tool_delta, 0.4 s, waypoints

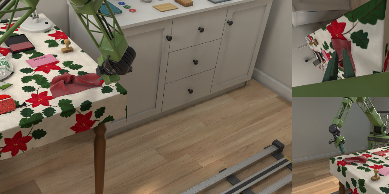R -129 833 1320, -37 71 60, 37 71 -60, 14. Camera 1645, 4 57 82, 100 -8 0

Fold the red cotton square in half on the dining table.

R499498496500500500500
